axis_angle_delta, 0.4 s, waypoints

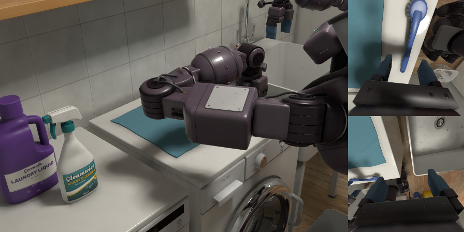R 621 -326 1100, 1 0 -100, 0 -100 0, 94. L 501 17 955, -5 -7 -100, -100 -1 5, 62. Camera -145 1006 1544, 63 -61 -47, -71 -70 -4

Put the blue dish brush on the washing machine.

right position: 0.0 0.0 0.0
left position: -1.3 -0.7 -0.4; rotation: 0.74 -0.60 -0.31 5.2
